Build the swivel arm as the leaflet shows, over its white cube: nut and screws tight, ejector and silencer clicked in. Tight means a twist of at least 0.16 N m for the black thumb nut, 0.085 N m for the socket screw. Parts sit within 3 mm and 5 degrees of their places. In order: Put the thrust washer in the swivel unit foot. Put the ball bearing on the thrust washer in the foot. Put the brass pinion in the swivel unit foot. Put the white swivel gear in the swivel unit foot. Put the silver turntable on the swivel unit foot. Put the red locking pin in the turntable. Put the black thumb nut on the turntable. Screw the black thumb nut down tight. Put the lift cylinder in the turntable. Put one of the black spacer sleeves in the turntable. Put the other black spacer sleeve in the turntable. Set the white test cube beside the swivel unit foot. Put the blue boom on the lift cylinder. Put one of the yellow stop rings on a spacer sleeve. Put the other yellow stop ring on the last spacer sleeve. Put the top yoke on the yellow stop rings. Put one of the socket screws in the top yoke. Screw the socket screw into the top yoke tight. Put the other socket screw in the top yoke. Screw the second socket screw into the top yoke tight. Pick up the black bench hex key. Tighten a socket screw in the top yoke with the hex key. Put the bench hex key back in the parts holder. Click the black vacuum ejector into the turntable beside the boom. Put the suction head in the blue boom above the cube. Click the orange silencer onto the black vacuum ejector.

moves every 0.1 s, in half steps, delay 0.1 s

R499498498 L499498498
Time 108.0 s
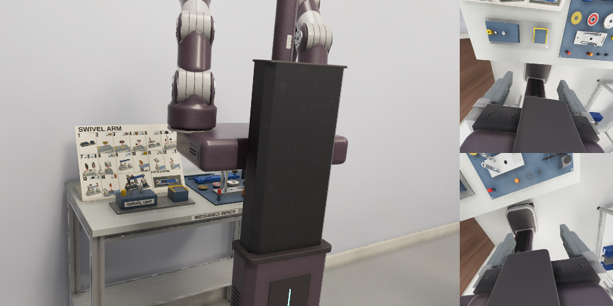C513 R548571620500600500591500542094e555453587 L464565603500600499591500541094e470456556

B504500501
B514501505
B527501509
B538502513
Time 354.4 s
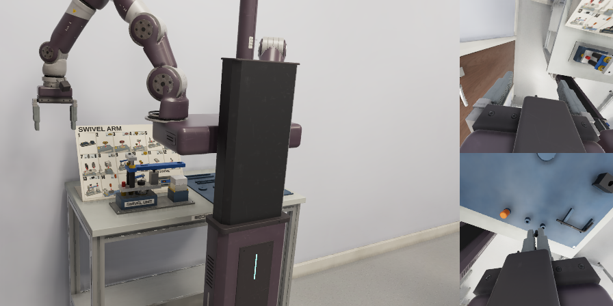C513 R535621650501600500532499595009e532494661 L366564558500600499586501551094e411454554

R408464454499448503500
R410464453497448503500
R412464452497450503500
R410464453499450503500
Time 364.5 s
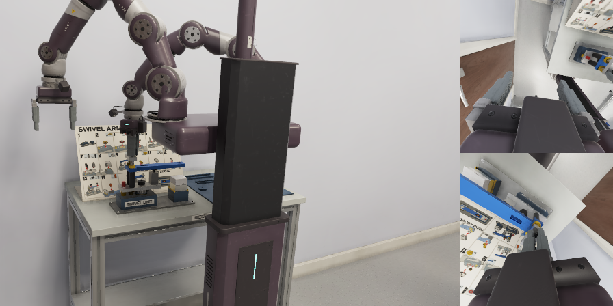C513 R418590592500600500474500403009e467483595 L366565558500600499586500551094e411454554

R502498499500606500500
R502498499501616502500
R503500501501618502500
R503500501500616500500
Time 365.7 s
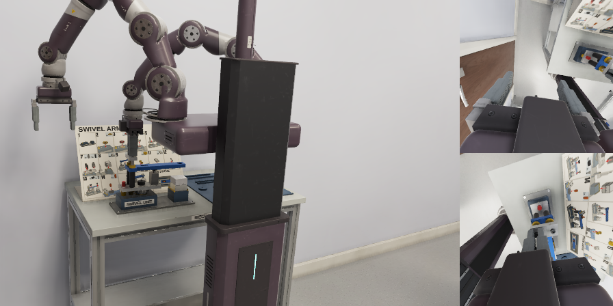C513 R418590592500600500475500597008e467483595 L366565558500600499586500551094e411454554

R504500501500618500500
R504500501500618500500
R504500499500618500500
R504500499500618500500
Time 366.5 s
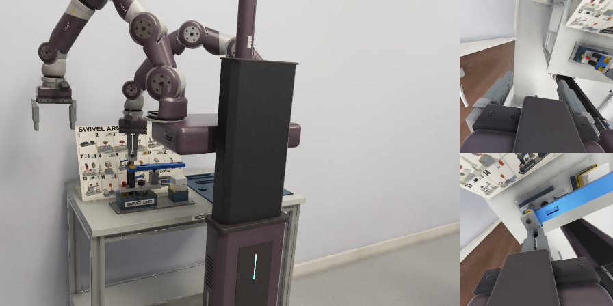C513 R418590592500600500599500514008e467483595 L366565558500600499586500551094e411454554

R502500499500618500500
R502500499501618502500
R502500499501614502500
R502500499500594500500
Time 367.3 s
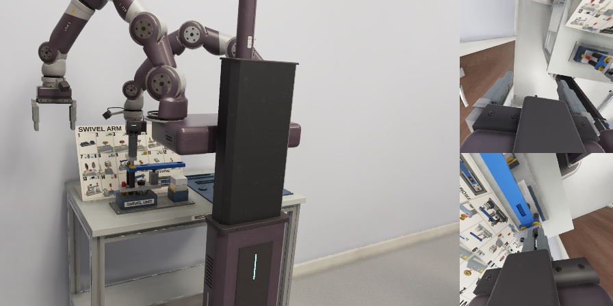C513 R418590592500600500528500404008e467483596 L366565558500600499586500551094e411454554

R502498499500476500515
R502498499500448500506
R502498499500418500500
R502498499500394500500
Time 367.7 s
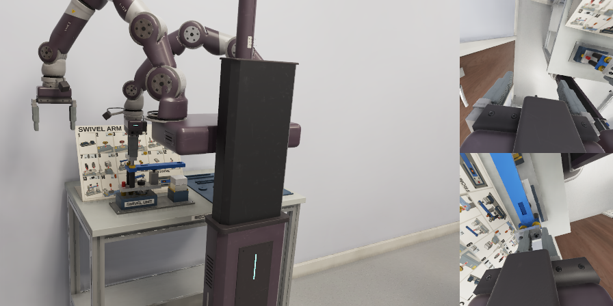C513 R418590592500600500545500411015e467483595 L365565558500600499586500551094e411454554

R502496499500384500500
R502496499500384500500
R502498499500382500500
R503498501500382500500
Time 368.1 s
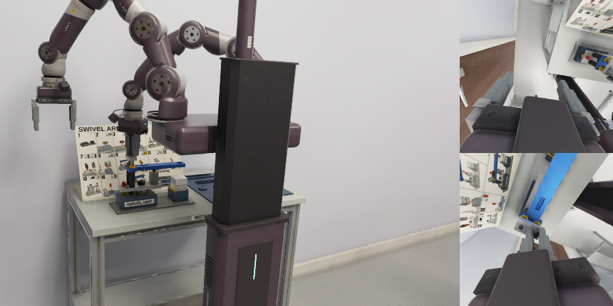C513 R418590592500600500599500486014e467483595 L366565558500600499586500551094e411454554

R503498501500384500500
R502498499500384500500
R502498499500384500500
R504498499500384500500
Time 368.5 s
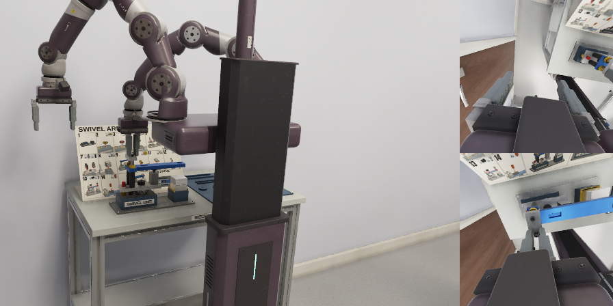C513 R418590592500600500580500560014e467483595 L366565558500600499586500551094e411454554

R504500501500382500500
R503500501500380500500
R502498499502382499500
R504498499502382499500
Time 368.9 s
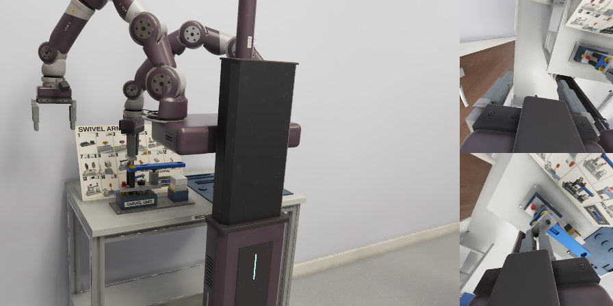C513 R418590592500600500504500600014e467483596 L366565558500600499586500551094e411454554

R504498499499384498500
R503498501499384498500
R503500501500382500500
R502500499501382502500
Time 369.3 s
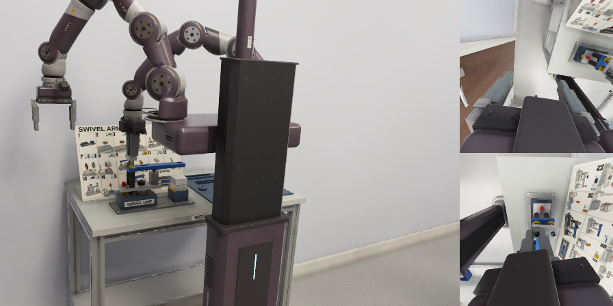C513 R418590592501600500425501566014e467483596 L366565558500600499586500551094e411454554

R502498499501382502500
R504498499500382500500
R504498499502384499500
R502498499500382500500
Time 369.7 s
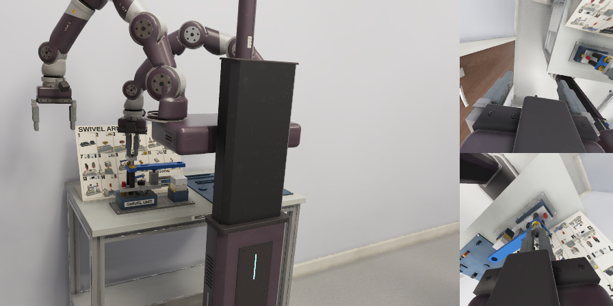C513 R418590592500600500402500482014e467483596 L366565558500600499586500551094e411454554

R502498499500382500500
R503498501500386500500
R503498501500408500500
R502498499500438500486
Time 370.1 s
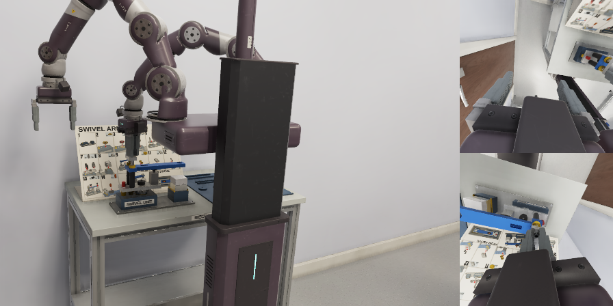C513 R418590592500600500451500413014e467483595 L365565558500600499586500551094e411454554

R504498499500486500500
R504498499500536500500
R504498499501580502500
R504498499501606502500
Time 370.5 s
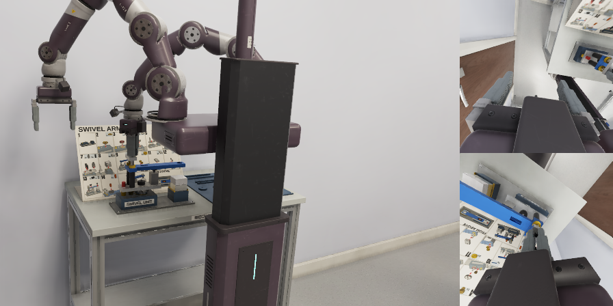C513 R418590592500600500464500407009e467483595 L365565558500600499586500551094e411454554

R502500499500616500500
R502500499500618500500
R502500499501620502500e494496500 Le497504499
R504500499501618502500
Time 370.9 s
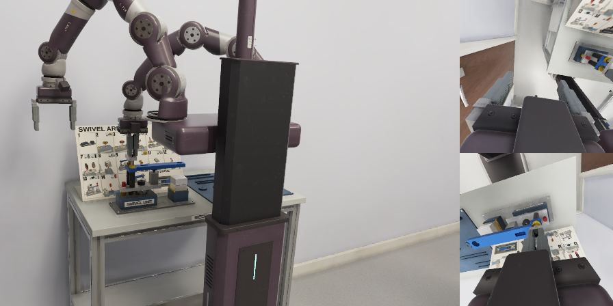C513 R418590592500600501403500476009e467483595 L366565558500600499586500551094e411454554

R504500499498618501500
R504500501498618501500
R503500501500616500500
R502500499500616500500
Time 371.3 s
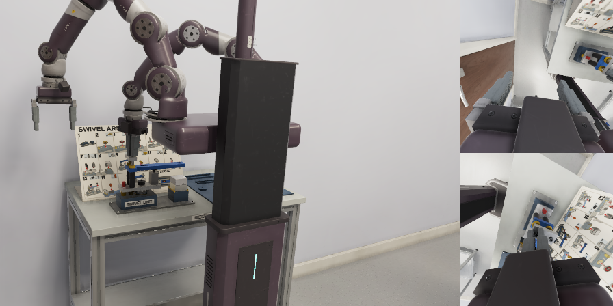C513 R418590592500600500415500552009e467483595 L365565558500600499586500551094e412454554

R504500499501618502500
R504500499501618502500
R504500501500616500500
R503500501500616500500
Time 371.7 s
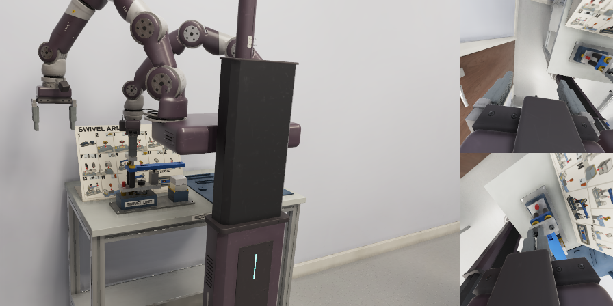C513 R418590592500600501498499600009e467483595 L366565558500600499586500551094e412454554

R504500499500618500500
R504500499501618502500
R504500499501618502500
R503500501500618500500
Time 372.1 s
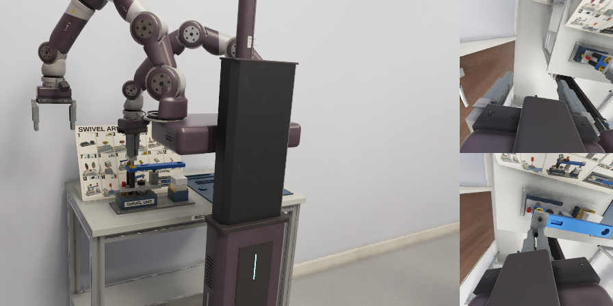C513 R418590592500600501577500564009e467483595 L366565558500600499586500551094e412454554

R503500501498618501500
R504500499501618502500
R504500499501618502500
R502500499501616502500
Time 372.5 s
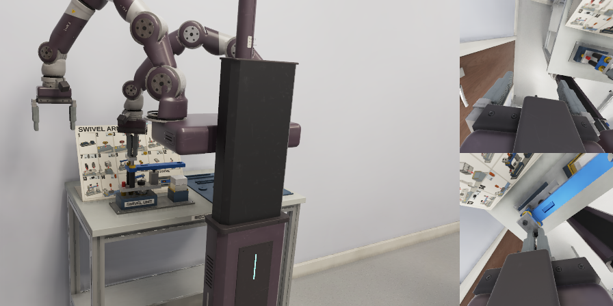C513 R418590592500600500598500480009e467483595 L365565558500600499586500551094e412454554

R502500499500616500500
R502500499500612500500
R502500499501594502500
R504500499501568502500
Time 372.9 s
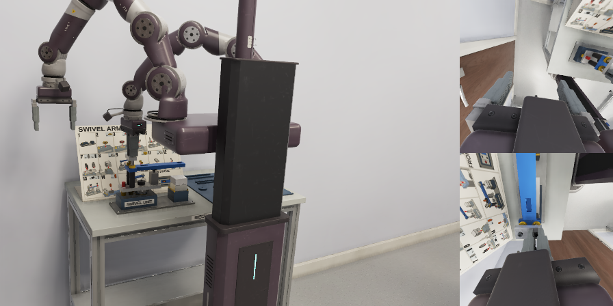C513 R418590592501600500549500413009e467483595 L366565558500600499586500551094e412454554

R502500499501536502500
R502500499500512500500
R503500501500502500500
hold
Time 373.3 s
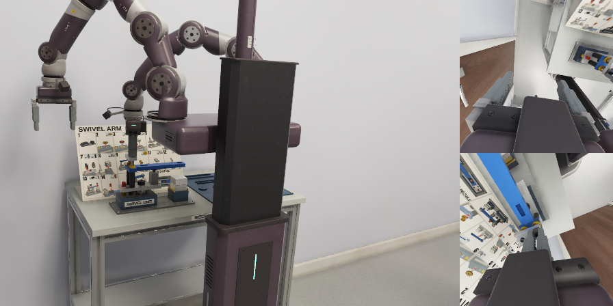C513 R418590592500600500527500404009e467483595 L366565558500600499586500551094e412454554

R504500499500496500514
R504500499500476500506
R502498499500450500500
R500496500500418500500
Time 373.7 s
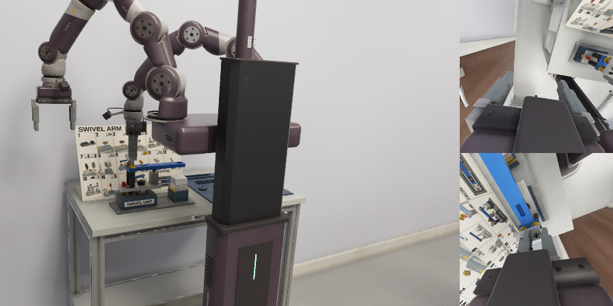C513 R418591592500600500534500406018e467483595 L366565558500600499586500551094e412454554

R502496499500394500500
R503498501500384500500
R503498501500382500500
R502498499500382500500
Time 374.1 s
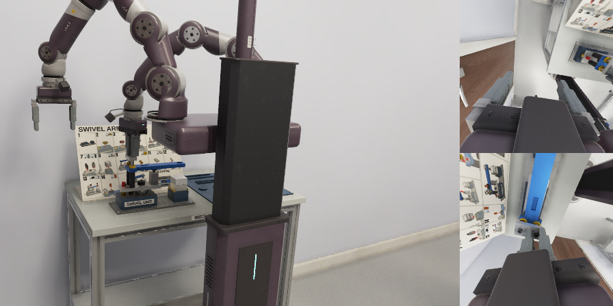C513 R418590592500600500588500453015e467483595 L366565558500600499586500551094e412454554

R504498499500384500500
R502498499500382500500
R502498499500382500500
R503498501499382498500
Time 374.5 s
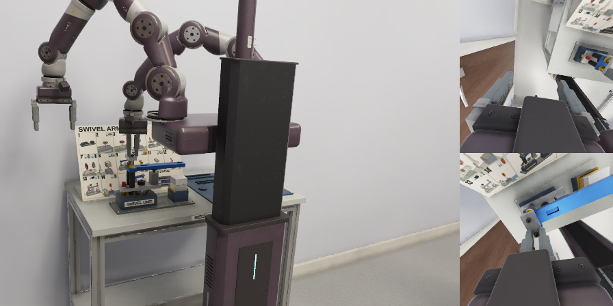C513 R418590592500600500592500540015e467483595 L366565558500600499586500551094e412454554

R504498501499384498500
R502498499500382500500
R502498499500382500500
R504498499500382500500
